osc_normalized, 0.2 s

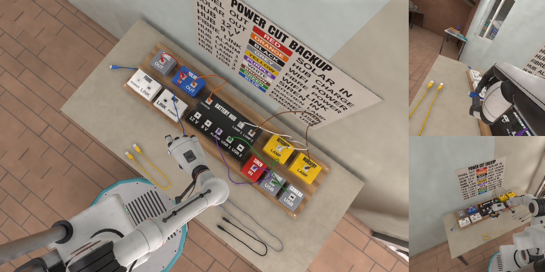R 482 211 147, -15 35 -93, 6 94 34, 1, tips 24 50 155, 26 81 157, 9 64 89, -14 62 79, -31 60 72. Base. Camera 529 49 1277, 7 13 -99, 86 -51 0

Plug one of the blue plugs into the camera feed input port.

[0.111, -0.235, 0.022, 0.036, -0.073, -0.075, 1.00, 0.000, 0.000, 0.000, 0.000, 0.000, 0.000, 0.000, 0.000, 0.000, 0.000, 0.000, 0.000, 0.000, 0.000, 0.000, 0.000, 0.000, 0.000]
